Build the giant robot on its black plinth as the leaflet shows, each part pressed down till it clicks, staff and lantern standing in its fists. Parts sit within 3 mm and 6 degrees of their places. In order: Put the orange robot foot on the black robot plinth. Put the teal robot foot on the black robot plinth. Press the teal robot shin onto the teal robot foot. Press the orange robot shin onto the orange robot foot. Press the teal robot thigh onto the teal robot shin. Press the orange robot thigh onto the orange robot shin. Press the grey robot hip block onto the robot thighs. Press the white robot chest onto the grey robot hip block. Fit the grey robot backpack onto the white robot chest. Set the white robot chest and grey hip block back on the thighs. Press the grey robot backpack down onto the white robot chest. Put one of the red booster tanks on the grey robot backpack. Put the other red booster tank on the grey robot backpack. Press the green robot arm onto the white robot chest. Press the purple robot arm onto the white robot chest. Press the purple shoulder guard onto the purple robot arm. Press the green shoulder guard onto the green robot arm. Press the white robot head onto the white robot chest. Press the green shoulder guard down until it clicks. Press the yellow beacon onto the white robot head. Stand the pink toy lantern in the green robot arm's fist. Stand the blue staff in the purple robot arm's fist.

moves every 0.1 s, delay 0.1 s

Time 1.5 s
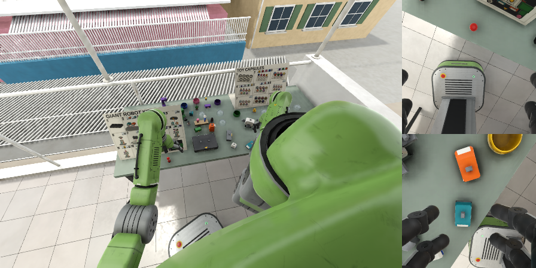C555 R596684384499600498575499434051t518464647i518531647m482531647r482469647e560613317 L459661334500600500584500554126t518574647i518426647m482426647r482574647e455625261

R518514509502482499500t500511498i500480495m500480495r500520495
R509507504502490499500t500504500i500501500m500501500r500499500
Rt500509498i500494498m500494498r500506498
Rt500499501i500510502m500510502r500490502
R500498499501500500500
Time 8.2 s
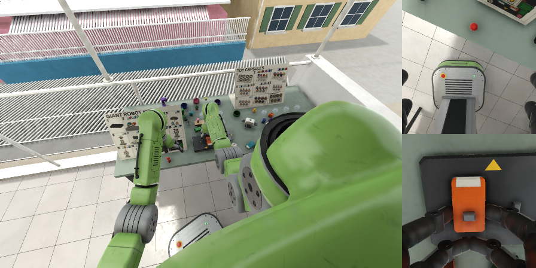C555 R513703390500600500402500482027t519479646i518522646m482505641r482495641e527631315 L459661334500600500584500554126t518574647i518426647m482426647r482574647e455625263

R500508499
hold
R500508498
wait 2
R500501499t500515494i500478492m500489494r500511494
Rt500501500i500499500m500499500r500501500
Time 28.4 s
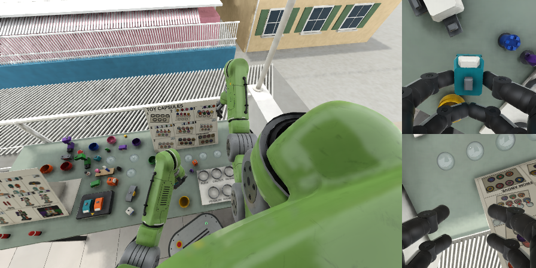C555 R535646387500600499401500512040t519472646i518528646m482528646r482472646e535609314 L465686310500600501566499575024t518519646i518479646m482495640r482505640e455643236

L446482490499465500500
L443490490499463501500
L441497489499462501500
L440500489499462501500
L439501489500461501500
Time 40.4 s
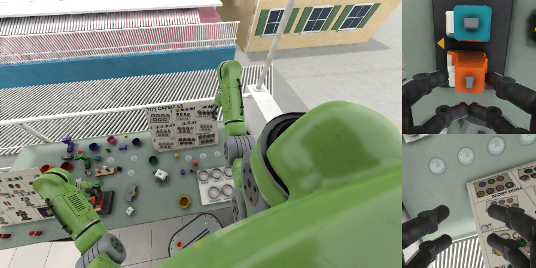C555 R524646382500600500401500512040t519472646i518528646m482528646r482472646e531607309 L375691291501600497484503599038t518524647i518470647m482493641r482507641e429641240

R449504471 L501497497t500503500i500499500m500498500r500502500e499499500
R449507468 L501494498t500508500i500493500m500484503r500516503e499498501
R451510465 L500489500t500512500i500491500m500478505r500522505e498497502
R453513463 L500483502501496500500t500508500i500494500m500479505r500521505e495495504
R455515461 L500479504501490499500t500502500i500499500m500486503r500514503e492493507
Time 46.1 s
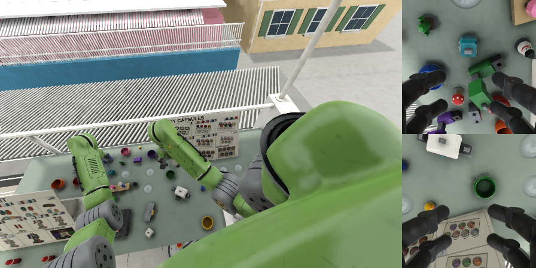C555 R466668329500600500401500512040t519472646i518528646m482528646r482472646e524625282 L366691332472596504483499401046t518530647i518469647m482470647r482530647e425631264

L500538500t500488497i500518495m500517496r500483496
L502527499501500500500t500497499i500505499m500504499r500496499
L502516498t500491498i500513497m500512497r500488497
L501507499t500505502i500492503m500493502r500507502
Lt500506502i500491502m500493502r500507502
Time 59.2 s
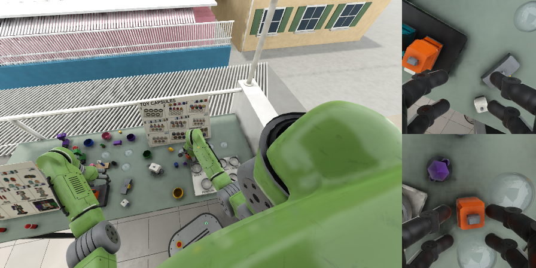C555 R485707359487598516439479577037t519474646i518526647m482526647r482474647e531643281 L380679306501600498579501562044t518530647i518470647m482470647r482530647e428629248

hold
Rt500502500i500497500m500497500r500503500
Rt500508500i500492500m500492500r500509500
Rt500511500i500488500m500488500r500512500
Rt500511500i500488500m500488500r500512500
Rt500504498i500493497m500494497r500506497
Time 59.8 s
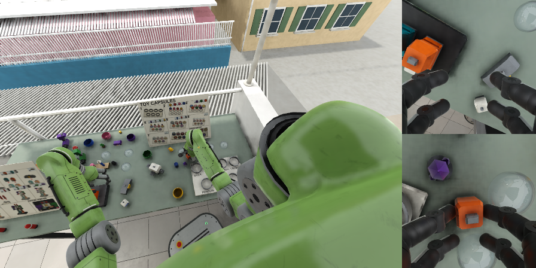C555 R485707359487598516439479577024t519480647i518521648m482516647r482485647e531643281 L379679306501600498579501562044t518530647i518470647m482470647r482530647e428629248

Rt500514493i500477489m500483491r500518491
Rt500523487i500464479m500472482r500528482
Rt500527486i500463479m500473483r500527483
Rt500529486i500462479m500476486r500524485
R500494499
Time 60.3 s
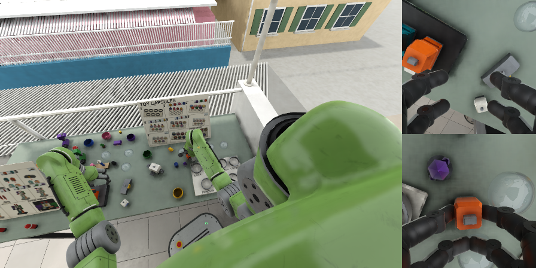C555 R485707359487598516439479577021t519481646i518518646m482505641r482495641e531643281 L379679306501600498579501562044t518530647i518470647m482470647r482530647e428629248

R500488499
R500479499
R500471499500499500500
R496469496500493500500
R491473490500484500500
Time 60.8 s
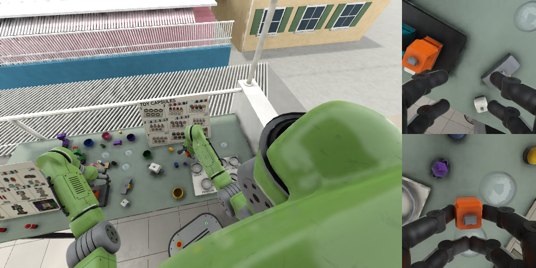C555 R485696359486598516436479574021t519481646i518518646m482505641r482495641e531641281 L379679306501600498579501562044t518530647i518470647m482470647r482530647e428629248

R483481484500472500500
R478490478500463499500e497492502 Le499501501
R473495475500456500500
R470498473499451500500
R470499472499450500500
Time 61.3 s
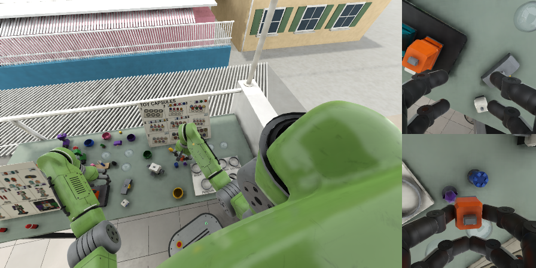C555 R472691347480598503403480514021t519481646i518518646m482505641r482495641e529638282 L379680306500600498579501562044t518530647i518470647m482470647r482530647e428630248

R470498472499450500500
R470498472499450501500
R469498472500450501500
R469498472500450500500
R469498472500450500500
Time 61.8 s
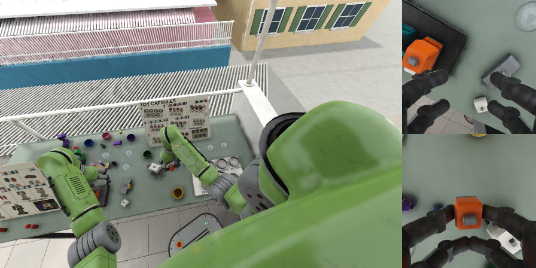C555 R455690331486598486431480430021t519481646i518518646m482505641r482495641e520635287 L379680306500600498579501562044t518530647i518470647m482470647r482530647e428630248

R469499471499450501500
R469501471499450501500
R469505471500450500500
R470510472500452500500
R472518473499454501500
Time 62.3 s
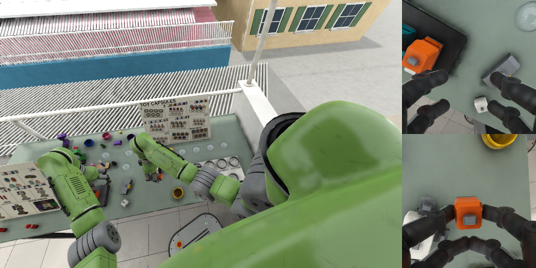C555 R438693316505598480515479403021t519481646i518518646m482505641r482495641e503628291 L380680305500600498579501562044t518530647i518470647m482470647r482530647e428630248

R475524476500459501500
R482528482500470501500
R489527489500481501500
R496521495500491502500
R500512499500497502500
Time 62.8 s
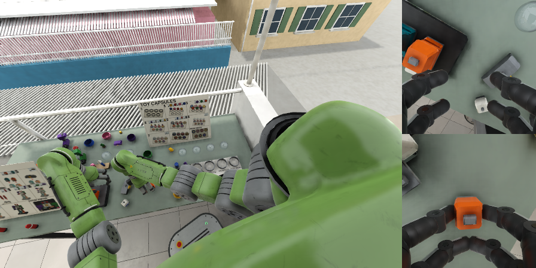C555 R430706308514598483560478423021t519481646i518518646m482505641r482495641e491626290 L380680306501600498579501562044t518530647i518470647m482470647r482530647e429631248

R502505500
hold
hold
hold
hold
L501499500
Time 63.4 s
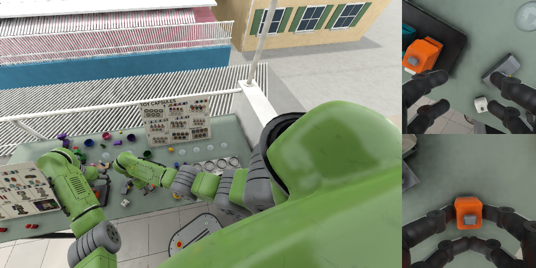C555 R429708308513598483560479423021t519481646i518518646m482505641r482495641e491627290 L380680306501600498579501562044t518530647i518470647m482470647r482530647e428630248

R501500501
hold
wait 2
Rt500515494i500479492m500488494r500513494 Lt500503500i500497500m500497500r500503500
Rt500501500i500499500m500499500r500501500
Rt500499500i500501500m500501500r500499500
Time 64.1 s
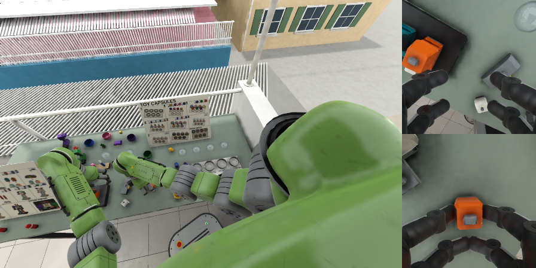C555 R429708308513598483560479423022t519481646i518519646m482505642r482495642e490627291 L380680306501600498579501562047t518531647i518469647m482469647r482531647e428630248

Rt500498500m500501500
Rt500498499i500500499m500501499r500499499
Rt500497500i500501500m500502500r500498500
Rt500491500i500508500m500515502r500485502
Ri500509501m500517504r500483504
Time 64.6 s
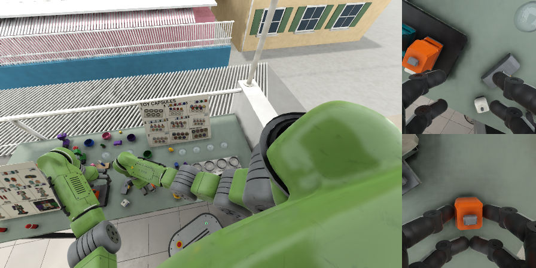C555 R429708308513598483560479423029t519477646i518522646m482509642r482491642e490627291 L380680306501600498579501562050t518533647i518467647m482468647r482532647e428630248

Rt499496501i500506501m500516504r500484504
Ri500502500m500510502r500490502
hold
R501498500m500503501
Rr500498501
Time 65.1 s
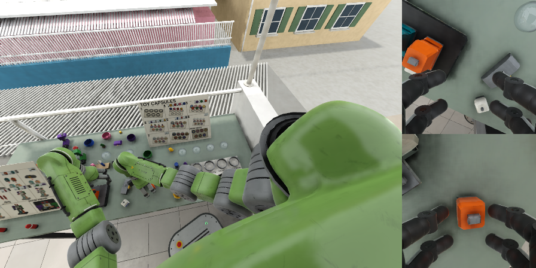C555 R429708308513598483560479423041t518471647i518528647m482527646r482473646e490627291 L380680306501600498579501562050t518533647i518467647m482468647r482532647e428630248

R502498499
R502496499
R501492500
R502485500501501500500
R503478501501502500500
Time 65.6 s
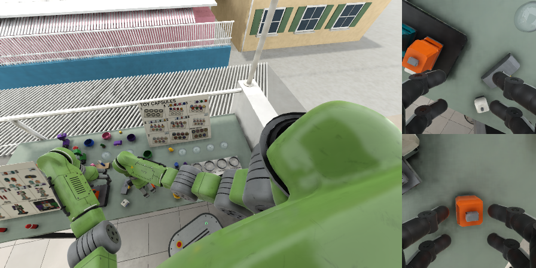C555 R429705308513598484560479423041t518471647i518528646m482529647r482471647e492626290 L380680306501600498579501562050t518533647i518467647m482468647r482532647e428630248

R509474504500506500500 L506499499
R517474510501514501500 L513498499
R528478519502524501500 L526498500
R539483526502533501500 L541498501
R545486530503538500500 L553500501500501500500
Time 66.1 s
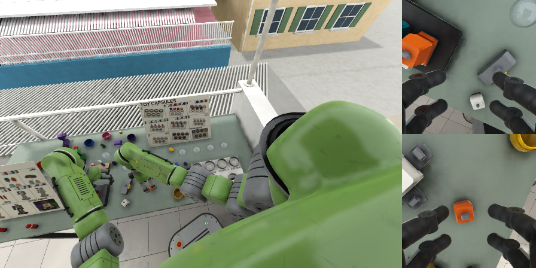C555 R438693314506598484537482409041t518471647i518528646m482529647r482471647e506629289 L388680306500600498579501562050t518533647i518467647m482468647r482532647e435632245

R548488531504541500500 L559502501
R548489532504542499500 L562507500
R547490532504543498500 L562512500500501500500
R546490532504543497500 L558514500
R546490532504543497500 L552515500
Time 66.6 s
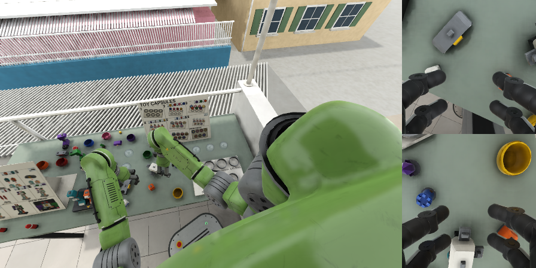C555 R462686331495599490463489408041t518471647i518528646m482529647r482471647e522633285 L418683306499600499580502560050t518533647i518467647m482468647r482532647e446638236

R546489532503542497500 L542514500501500499500
R547490532503543496500 L529510500
R545491531503541495500 L516505500
R541493528502538495500
R533495523501531496500 L501500499
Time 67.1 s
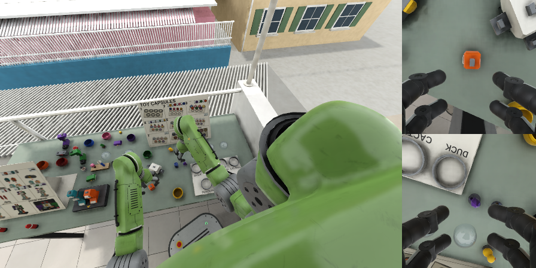C555 R486681349497600499408496460041t518471647i518528646m482529647r482471647e528634285 L435689306499600499580501560050t518533647i518467647m482468647r482532647e450640232

R523497516501521497500
R513498509501512498500
hold
R501499499500501499500
hold
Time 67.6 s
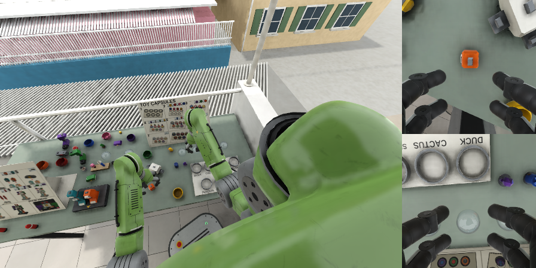C555 R495680355500600500401500487041t518471647i518528646m482529647r482471647e528634287 L435689306500600499580501560050t518533647i518467647m482468647r482532647e450640232

hold
hold
hold
L500500500
hold
L500500499
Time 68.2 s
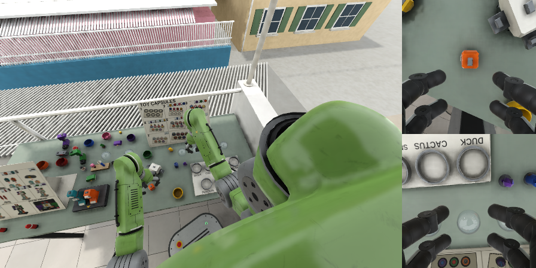C555 R495680355500600500401500487041t518471647i518528646m482529647r482471647e528634287 L435689306500600499580501560050t518533647i518467647m482468647r482532647e450640232

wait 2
L500505499
L500511499
L500520499
L500528499
L500532499
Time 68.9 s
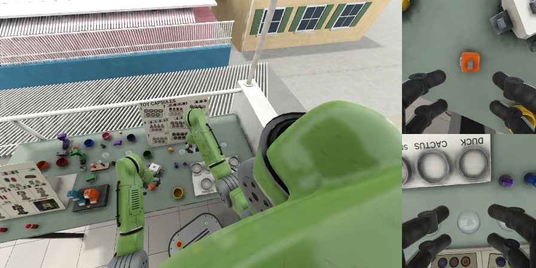C555 R495680355500600500401500487041t518471647i518528646m482529647r482471647e528634287 L435696306500600499580501560050t518533647i518467647m482468647r482532647e450642232

L501530499
L501523498
L501515498
hold
L500501499
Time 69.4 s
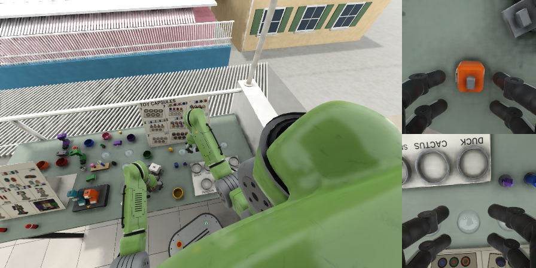C555 R495680355500600500401500487041t518471647i518528646m482529647r482471647e528634287 L435708306500600499580501560050t518533647i518467647m482468647r482532647e450644231

hold
hold
Lt500496500i500503500m500503500r500497500
Re501492499 Lt500491500i500508500m500508500r500492500e500501500
Lt500487500i500512500m500512500r500488500
Lt500487500i500512500m500512500r500488500
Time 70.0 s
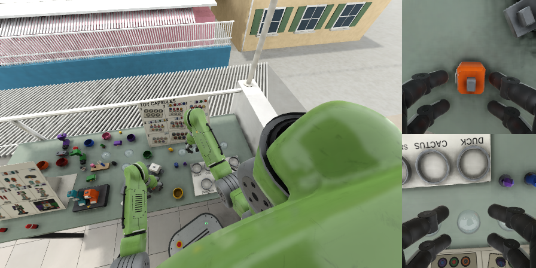C555 R495680355500600500401500487041t518471647i518528646m482529647r482471647e528632287 L435709306500600500580500560035t518524647i518474647m482474647r482526647e450645231

Lt500487500i500512500m500512500r500488500
Lt500498500i500503500m500505500r500495500
Lt500489495i500517494m500513495r500487495
Lt501479489i500532485m500524487r500476487
Lt501472484i500540477m500532480r500468480
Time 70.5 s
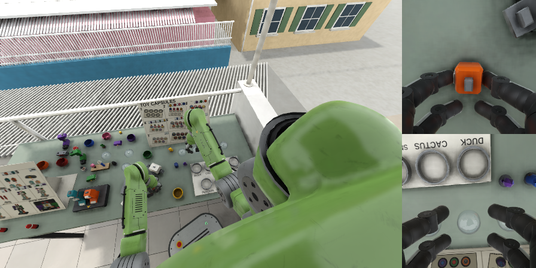C555 R495680355500600500401500487041t518471647i518528646m482529647r482471647e528632287 L435709306500600499580501560024t518518647i518478647m482493642r482507642e450645231

L500495499m500522486r500478486
L498490499500499500500t500471485i500542476m500523486r500477486
L492485499500496500500i500542477
L483480498500492500500
L470477496500487500500
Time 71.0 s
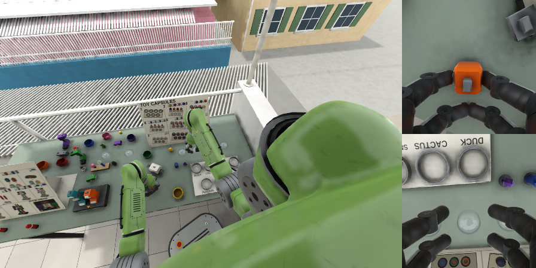C555 R495680355500600500401500487041t518471647i518528646m482529647r482471647e528632287 L431703306500600500576500565023t519517646i518478647m482495641r482505641e449644231

L459477495500482500500
L452478494500478500500
L447478494499476500500
L446478494499475500500
L446478494499475501500
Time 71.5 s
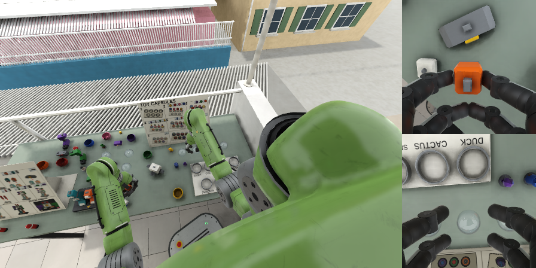C555 R495680355500600500401500487041t518471647i518528646m482529647r482471647e528632287 L406691303501600500544500590023t519517646i518478647m482495641r482505641e442640237

L446478493500475501500
L446478493500476501500
L447480493499476501500
L448483494499476500500
R500500499 L455490495500480500500
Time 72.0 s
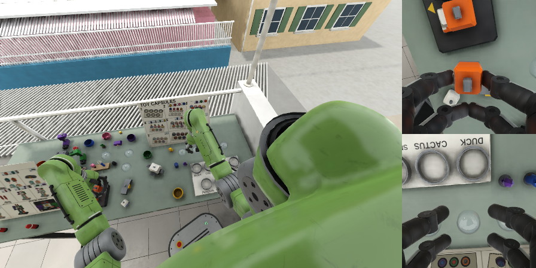C555 R495680355500600500401500487041t518471647i518528646m482529647r482471647e528632287 L376680300501600499499501600023t519517646i518478647m482495641r482505641e427634246

L465496496500484501500
L479501496500490501500t499472486i501542476
L490503498500495501500i501542476
Li501542476
Li501542476
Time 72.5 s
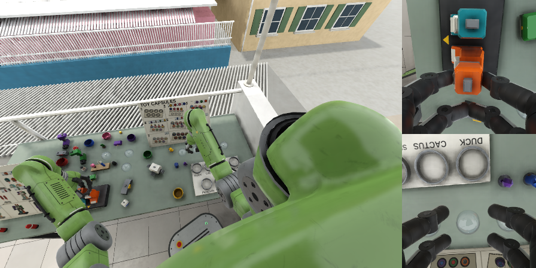C555 R495680355500600500401500487041t518471647i518528646m482529647r482471647e529632287 L365681299501600499482501598023t518517646i518478647m482495641r482505641e421631248

Li501542476
Li501542476
Li501542476
L500501500499499501500i501542476
L500504502497499501500i501542476
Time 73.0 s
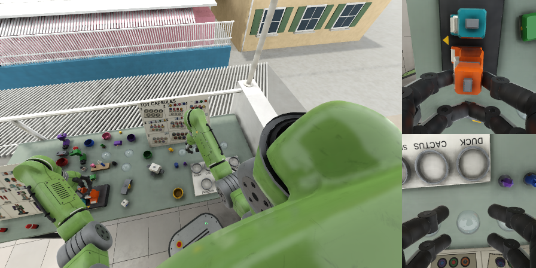C555 R495680355500600500401500487041t518471647i518528646m482529647r482471647e529632287 L365681299500600499482501598023t518517646i518478647m482495641r482505641e421632248

L501509502i501542476
L501512500i501542476
L501511499i501542476
L501508499i501542476
L501508499t501472487i501542477
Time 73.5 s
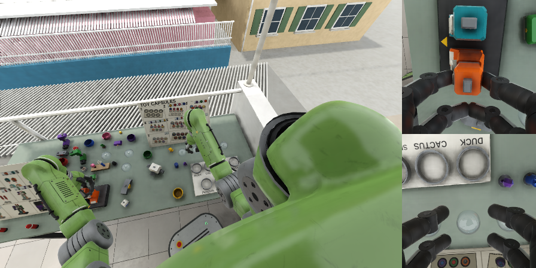C555 R495680355500600500401500487041t518471647i518528646m482529647r482471647e528632287 L365685300499600497481503598023t518517646i518478646m482495641r482505641e420632249

L501508499i501542477
Li501542477
L500509499i501542477
Lt500473487i501543476
L501509498t500472486i500543478
hold
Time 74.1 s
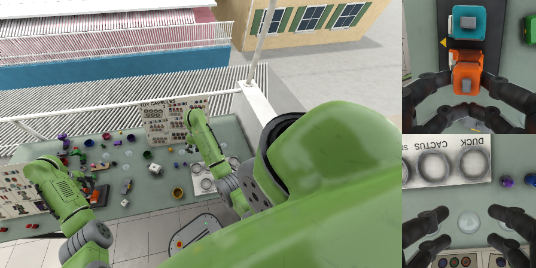C555 R494680355500600500401500487041t518471647i518528646m482529647r482471647e527632288 L364685301498600497481503598023t518516646i518477646m482495641r482505641e420632250

hold
L500502499500500499500t500485494i500524492m500512494r500488494
L501502498500500498500t500501500i500501500m500501500r500499500
L501502498i500499500m500499500r500501500
L501500498t500501500i500499500m500499500r500501500
L501498498t500502500i500499500m500499500r500501500
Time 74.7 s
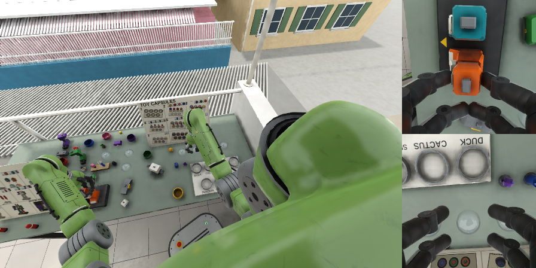C555 R495680355500600500401500487041t518471647i518528646m482529647r482471647e528632287 L365685300500600496481503598027t518518646i518475647m482493642r482507642e421632249

L501496498t500502500i500499500m500498500r500502500
L501493499t500509500i500493499m500487502r500513502
L501490499t500511500i500492500m500482504r500518504
L503484500500499500500t500508500i500495500m500483504r500517504
L504480501500496500500i500501500m500489502r500511502
